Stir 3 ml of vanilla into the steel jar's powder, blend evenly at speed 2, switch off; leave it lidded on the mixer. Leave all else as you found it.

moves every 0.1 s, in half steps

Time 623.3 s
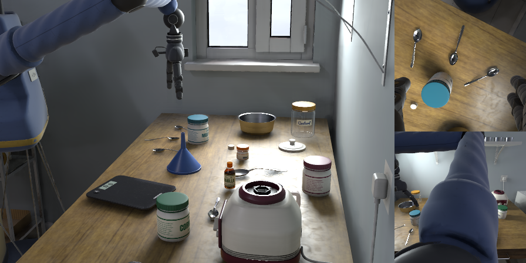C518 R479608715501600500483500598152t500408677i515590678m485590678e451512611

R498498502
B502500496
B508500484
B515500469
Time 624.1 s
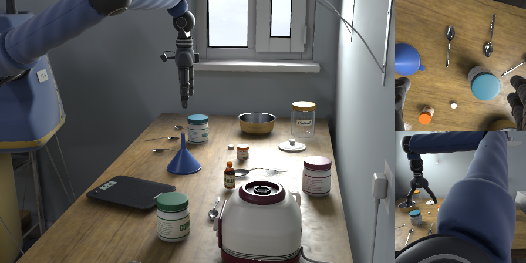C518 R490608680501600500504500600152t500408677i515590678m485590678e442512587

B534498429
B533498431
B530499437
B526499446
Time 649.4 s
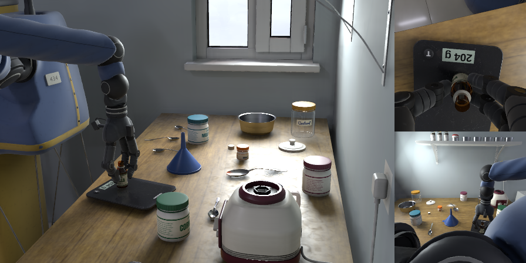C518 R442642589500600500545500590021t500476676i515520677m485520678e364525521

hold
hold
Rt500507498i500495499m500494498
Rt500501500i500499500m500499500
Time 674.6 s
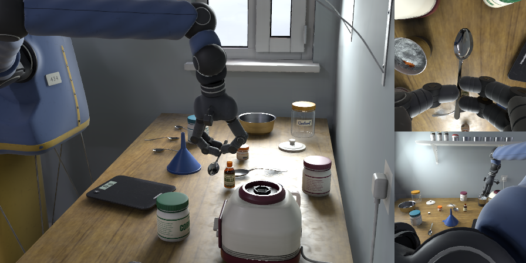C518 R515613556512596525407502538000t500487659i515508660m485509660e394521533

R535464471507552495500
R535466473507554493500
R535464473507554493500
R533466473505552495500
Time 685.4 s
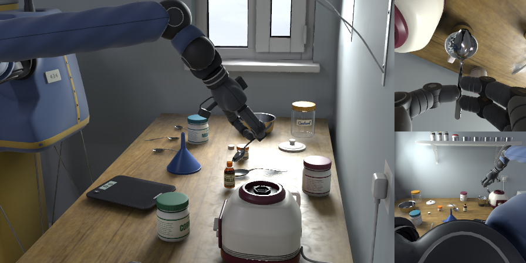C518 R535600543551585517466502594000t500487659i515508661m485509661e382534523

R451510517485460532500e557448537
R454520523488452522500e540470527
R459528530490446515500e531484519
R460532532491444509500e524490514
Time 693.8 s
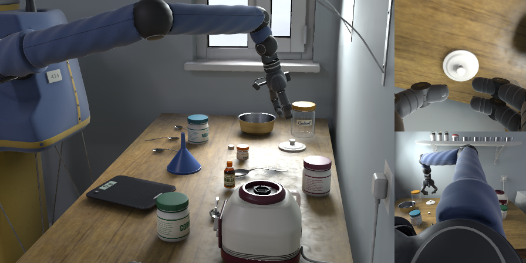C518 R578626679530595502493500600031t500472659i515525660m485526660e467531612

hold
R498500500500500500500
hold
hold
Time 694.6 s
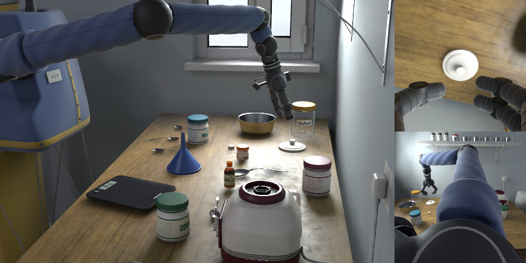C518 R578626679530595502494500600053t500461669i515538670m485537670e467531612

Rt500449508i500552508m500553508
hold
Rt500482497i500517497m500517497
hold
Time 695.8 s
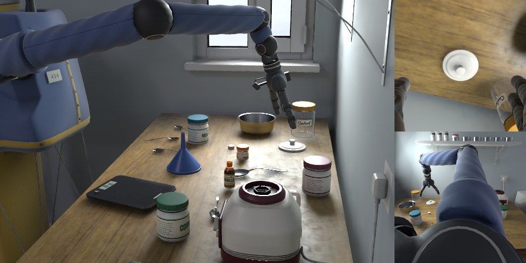C518 R578626679530595502494500600152t500408677i515591678m485591678e467531611

hold
hold
R504506503499500506500t500503500i500497500m500497500
R510516504498500512500t500511500i500489500m500489500
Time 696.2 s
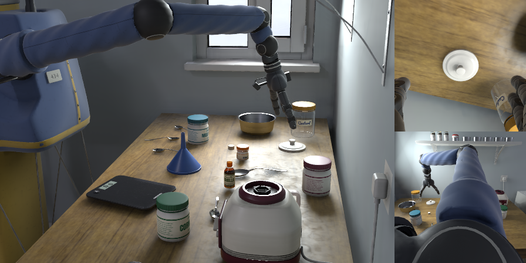C518 R579626679528596502494500600152t500409677i515590678m485590678e467532613

R512522504498500514500t500512500i500488500m500488500
R509520506500500512500t500510500i500489500m500489500e517516561
R508518503500500512500t500508500i500489500m500489500e514512565
R508516501498500514500t500506500i500489500m500489500e515514573
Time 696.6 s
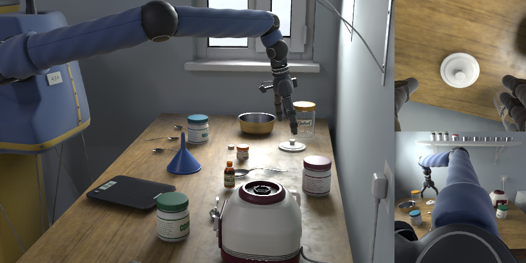C518 R581632679518598502493500600130t500422677i515575678m485575679e470535625

R510516504498500514500t500506500i500489500m500489500e516514579
R510520504498500512500t500506500i500489500m500489500e519524584
R512522504498500512500t500507500i500489500m500489500e518534592
R510520502498500514500t500508500i500489500m500489500e514542601
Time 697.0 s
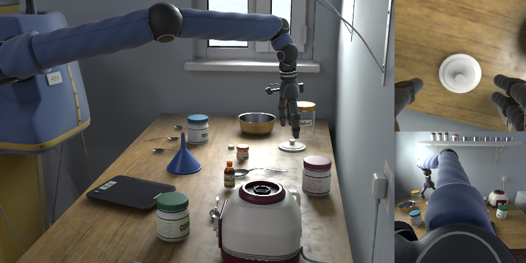C518 R584637679508600501493500600108t500430677i515561678m485561678e473538641

R508524499498502514500t500508500i500489500m500489500e514554618
R508518503498502512500t500509500i500488500m500489500e511566625
R505504509t500509500i500488500m500489500e506554588
Rt500509500i500488500m500488500
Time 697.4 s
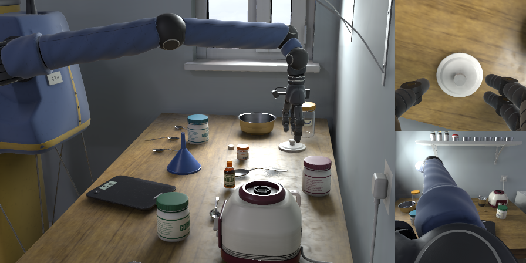C518 R586640680500600501494499600085t500441677i515548678m485548678e475547661

Rt500509500i500488500m500488500
Rt500509500i500488500m500488500
Rt500511500i500494500m500489500
Rt500512499i500494499m500494499
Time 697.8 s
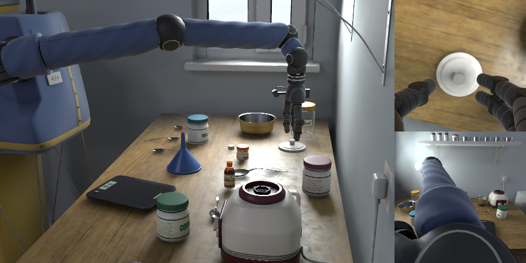C518 R586640680500600500494500600060t500452677i515535678m485534679e475547662

Rt500512499m500496499
Rt500512500
Rt500503500i500497500m500496500
Rt500502500i500499500m500500501
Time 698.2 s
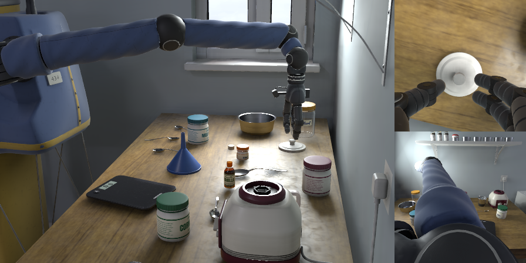C518 R586640680500600500494500600043t500465677i515531678m485530678e475547662

Rt500503499i500499500m500499500
R494500501t500510498i500495499m500496499
R494512501t500502499i500499500m500499499e502510500
R494526499t500505499i500495499m500496499e501506492
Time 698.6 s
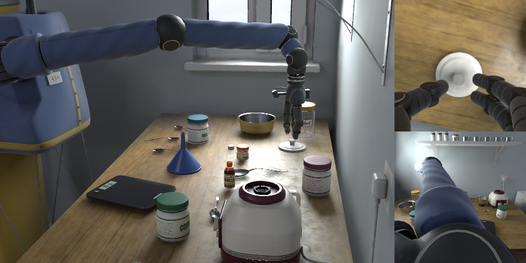C518 R586641680500600500494500600035t500471675i515528677m485527677e475547661

R494532497t500497501i500503501m500503501e502506490
R496530501e503512494
R496516501i500503501e502512498
hold
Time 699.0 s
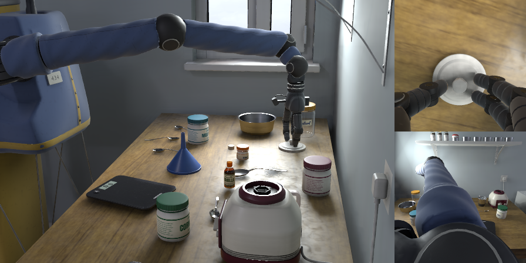C518 R586648680500600500494500600039t500468676i515530678m485530678e475547658

hold
Rt500504500i500496500m500496500
Ri500495500m500495500
Rt500504500i500495500m500495500
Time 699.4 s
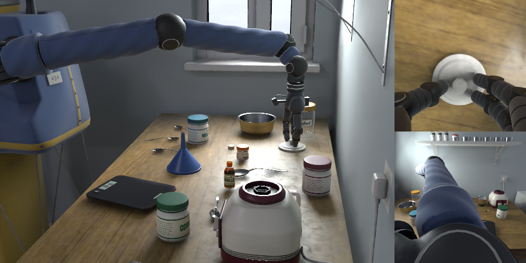C518 R586648680500600500494500600034t500471676i515528678m485527678e475546658

Rt500504500i500495500m500495500
Rt500504500i500495500m500495500
Rt500504500i500495500m500495500
Rt500504500i500495500m500495500
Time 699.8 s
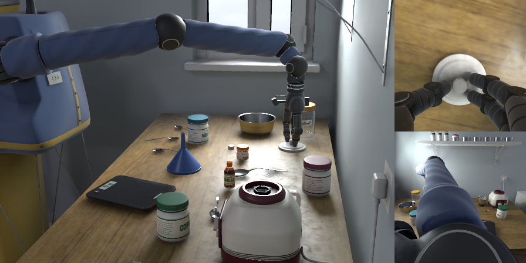C518 R586648679500600500494500600024t500475676i515522678m485522678e475546658

Rt500504500i500495500m500495500
Rt500504500i500495500m500495500
Rt500501500i500495500m500495500
Rt500499500i500500499m500495500
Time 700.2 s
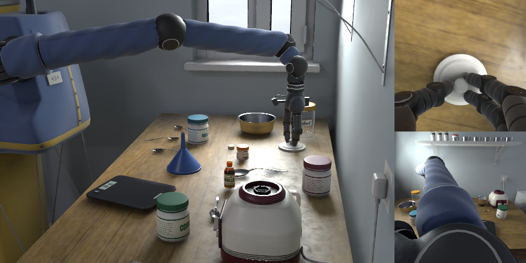C518 R586648679500600500494500600016t500478677i515518679m485516678e475546658

Ri500500499m500495500
Rm500494500
Rm500494500
Rt500505498i500497499m500497498
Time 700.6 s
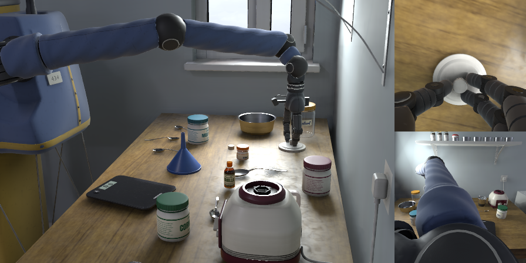C518 R586648679500600500494500600016t500476677i515518678m485511679e475546658

Rt500509497i500494498m500496497
Rt500510497m500496497
Rt500509497i500494498m500494497
Rt500509497i500493498
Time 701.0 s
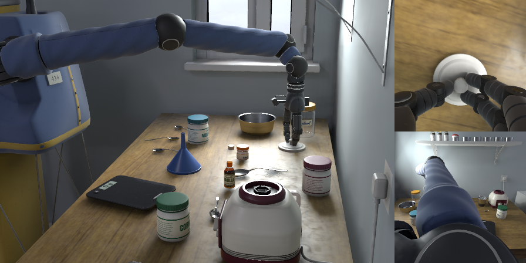C518 R586648679500600500494500600013t500479676i515517677m485511678e475546658

Rm500493497
hold
hold
hold
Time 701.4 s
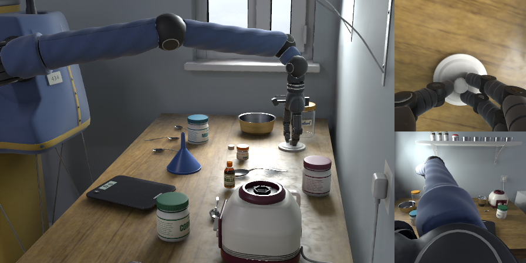C518 R586648679500600500494500600012t500479676i515517678m485511677e475546658

R494498499
hold
R494498499
hold
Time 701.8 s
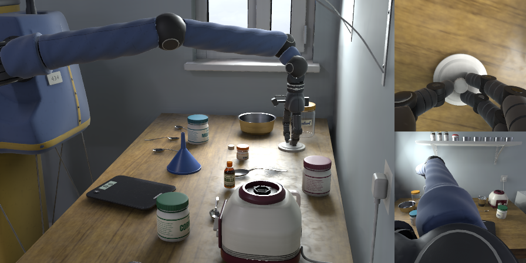C518 R585648679500600500494500600012t500479676i515517678m485511677e475546657

hold
hold
hold
R496478501
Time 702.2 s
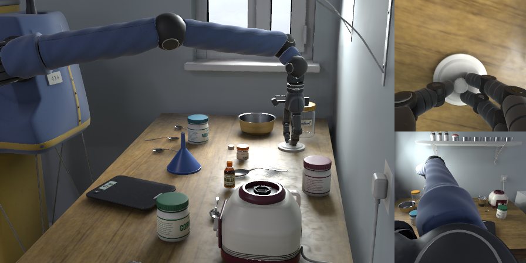C518 R585648679500600500494500600012t500479676i515517678m485511677e475546657

R496458501
R496446501
R496446501
R496466499
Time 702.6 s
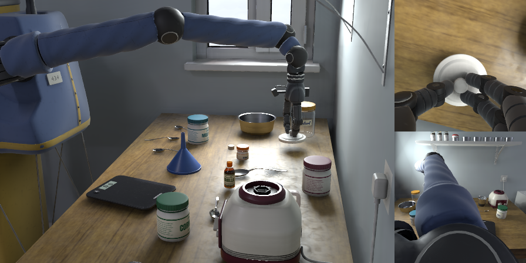C518 R585638679500600500494500600012t500479676i515517678m485511677e474541659

hold
hold
Ri500492497m500494498
R494496501
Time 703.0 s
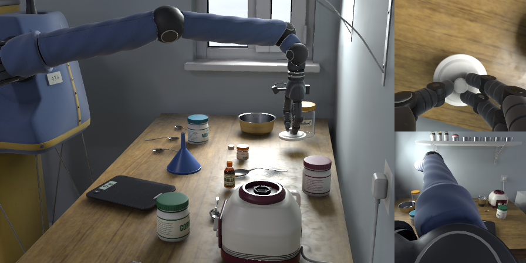C518 R586637679500600500494500600012t500479676i515517678m485511677e474540659

hold
hold
hold
hold
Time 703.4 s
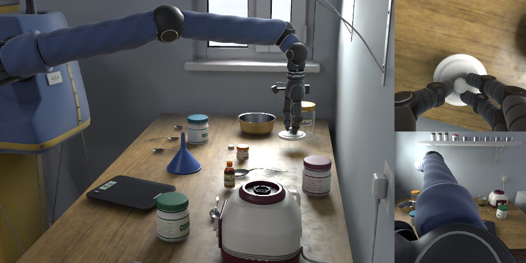C518 R585636679500600500494500600012t500479676i515517677m485511678e474540659

hold
hold
hold
hold
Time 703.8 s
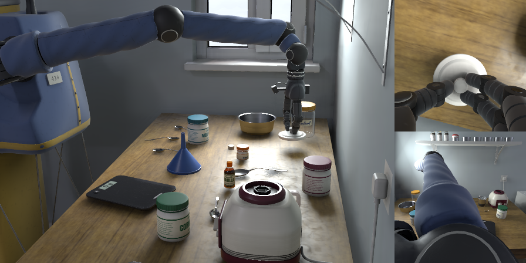C518 R585636679500600500494500600012t500479676i515517677m485511678e474540659

hold
hold
hold
hold
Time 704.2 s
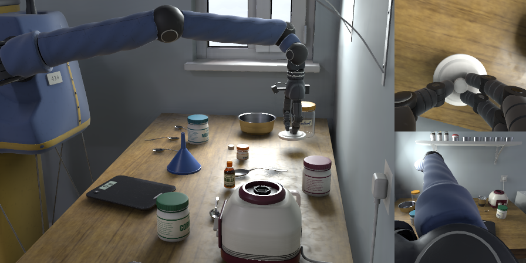C518 R585636679500600500494500600012t500479676i515517677m485511678e474540659

hold
hold
hold
hold
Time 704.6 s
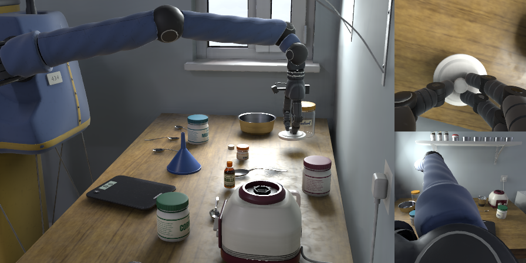C518 R585636679500600500494500600012t500479676i515517677m485511678e474540659

hold
hold
hold
hold
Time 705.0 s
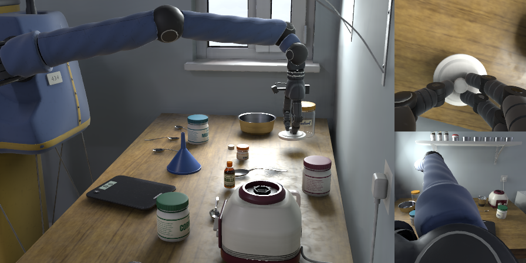C518 R585636679500600500494500600012t500479676i515517677m485511678e474540659

hold
hold
hold
hold
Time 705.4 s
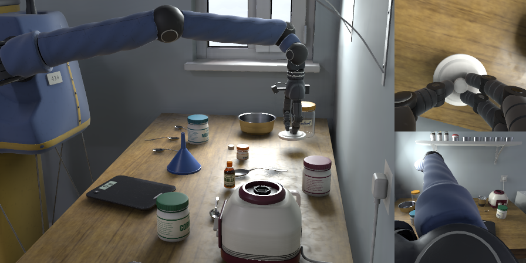C518 R585636679500600500494500600012t500479676i515517677m485511678e474540659

hold
hold
hold
hold
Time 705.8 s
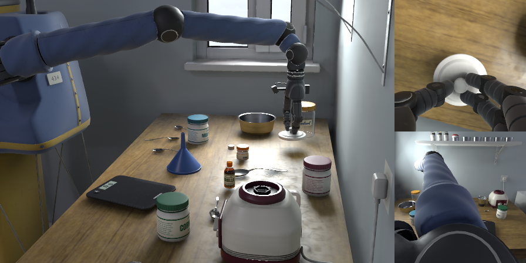C518 R585636679500600500494500600012t500479676i515517677m485511678e474540659

hold
hold
hold
hold
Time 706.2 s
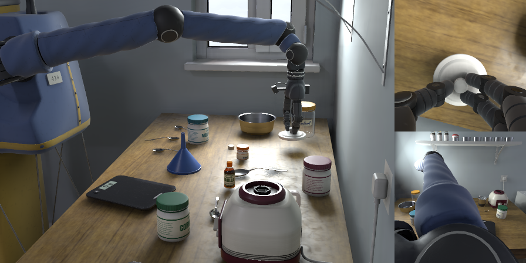C518 R585636679500600500494500600012t500479676i515517677m485511678e474540659

hold
hold
hold
Ri500491496m500495498
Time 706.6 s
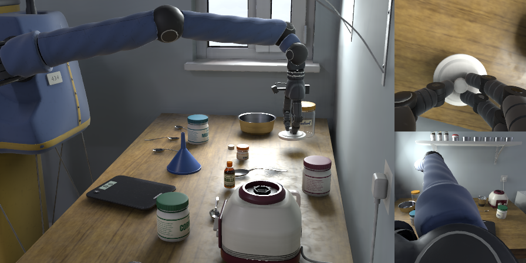C518 R585636679500600500494500600012t500479676i515517677m485511678e474540659

hold
hold
hold
hold
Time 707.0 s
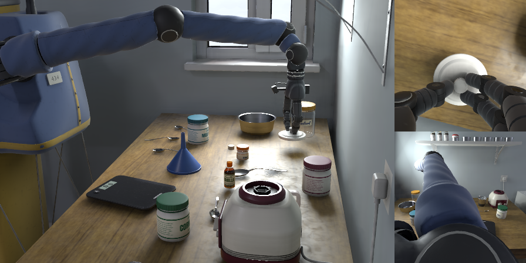C518 R585636679500600500494500600012t500479676i515517677m485511678e474540659

R494498497
R485492481499502496500
R473480463499504492500
R466468446502506488500i500491497e477438363
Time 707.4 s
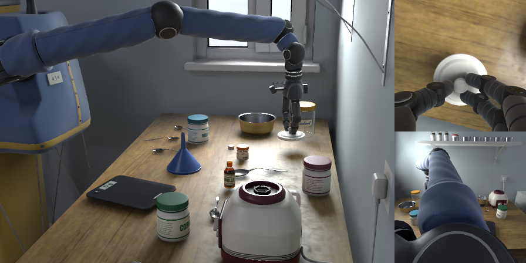C518 R583635675503600499496501600012t500479676i515517677m485511678e473534646

R461468439502506486500t500511497i500490497m500494498e471442364
R458468433502508488500t500512496i500489496m500492497e466456371
R455470424501510492500t500513495i500488496e464468383
R455476414501512494500t500513495m500491497e462476393
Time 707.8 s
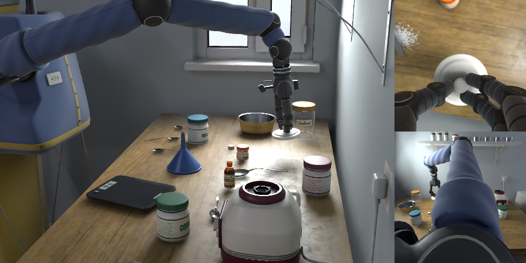C518 R575629661512599499502501600012t500479676i515517677m485510678e465522617

R455482410500514498500t500511496i500489496m500493498
R458486408502514502500t500510496i500490496m500494498
R460486409501514504500t500511496i500489496
R460488407501514504500t500509497i500490497e468490436
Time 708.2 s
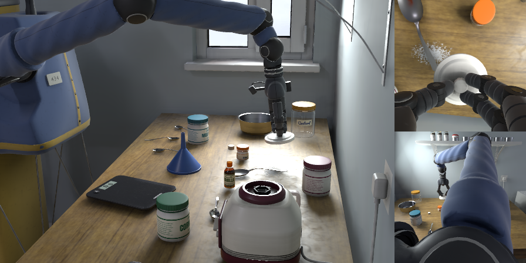C518 R566626640513599499512500599012t500479676i515517677m485510678e456518597

R458488408499514504500i500491497m500495498e466480446
R458486408499514504500e466488446
R460486409499514504500i500490496e464494446
R462488405499514504500i500491497e468500448
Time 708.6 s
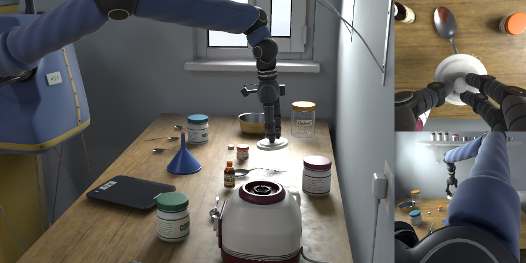C518 R557624619511599498523500597012t500479676i515516677m485510678e447514583

R471488404501514504500e473502455
R481490402501514504500
R493492402501514506500
R503494401501514506500
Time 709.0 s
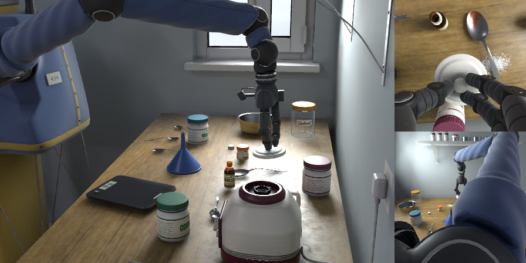C518 R553622597507600498533499594012t500479676i515516677m485510678e441515574

R516496401501514506500t500511496i500490496m500494498
R521498402501514506500t500509497i500491497m500495498e529526523
R524498411501514506500t500510496i500490496
R522496425499512504500t500511496i500489496m500493497
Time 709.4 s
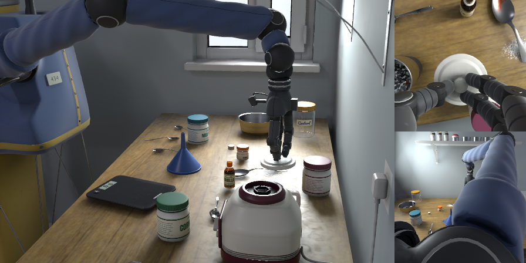C518 R557622576502600500543499590012t500479676i515516677m485510678e445519577

R517496442500510502500t500513495i500488495m500492497
R510496463498506502500t500512495i500489495m500493497
R504496486t500513495i500488495
R500496500t500512496i500489496
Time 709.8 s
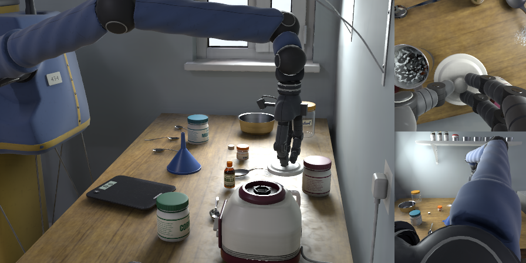C518 R560622566500600500547500588011t500479676i515516677m485510678e449523580

Rt500509497i500491497m500496498
hold
hold
hold
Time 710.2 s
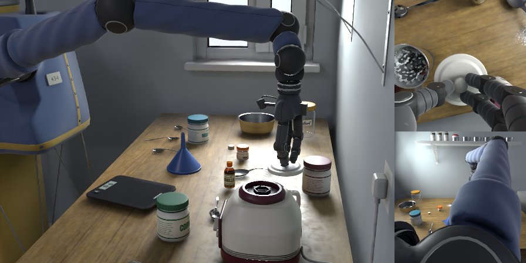C518 R560622566500600500547500588012t500479676i515516677m485510678e449523580

R499498504
hold
hold
R497496504
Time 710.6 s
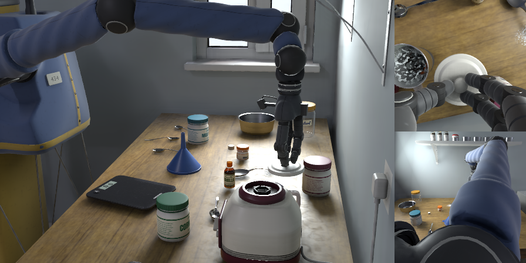C518 R560622566500600500547500588012t500479676i515516677m485510678e449523581

hold
hold
hold
hold
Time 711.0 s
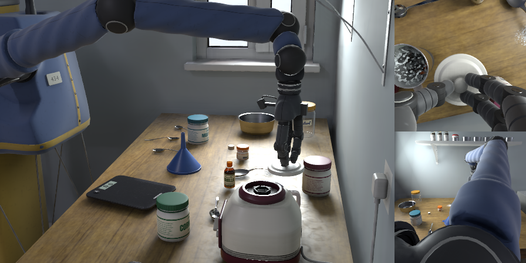C518 R560622567500600500547500588012t500479676i515516677m485510678e449523581

hold
hold
hold
hold
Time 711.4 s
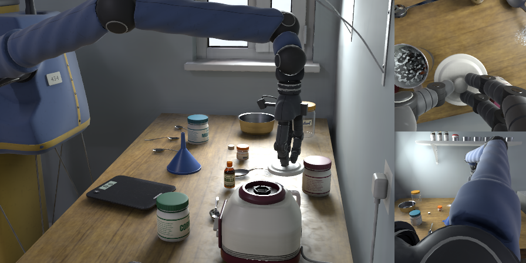C518 R560622567500600500547500588012t500479676i515516677m485510678e449523581

hold
hold
hold
R484496485
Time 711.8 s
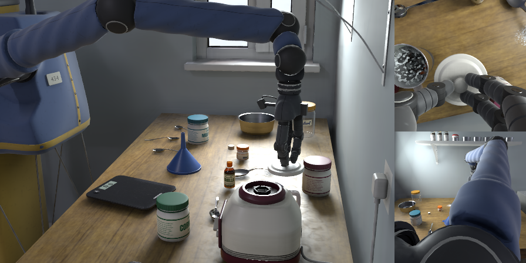C518 R560622567500600500547500588012t500479676i515516677m485510678e449523581

R471494465
R460494445
R453494440
R451494438e472498461
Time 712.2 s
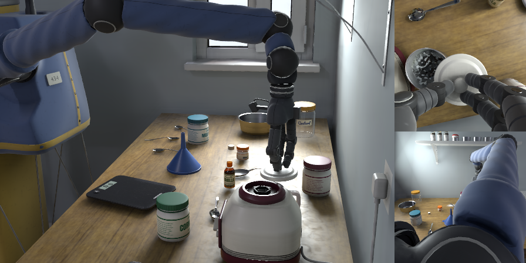C518 R552622556501600500547500588012t500479676i515516677m485510678e442521571

R454494442e475498468
R463496454e482502475
R473502467
R484508483
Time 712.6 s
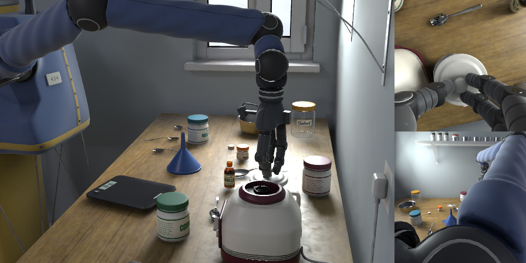C518 R545622545501600500547500588012t500479676i515516677m485510678e435519564

R494514497
R497514504
R497510504
R498508502
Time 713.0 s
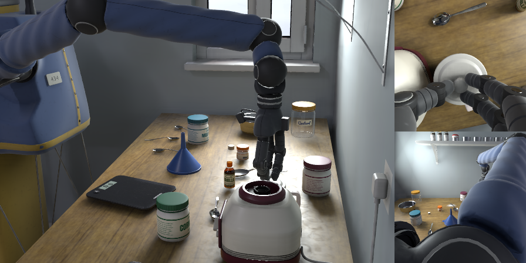C518 R544625544500600500547500588012t500479676i515516677m485511678e435521563

R498508502
R500508502
R499508504
R499512504t500511496i500490496m500494498
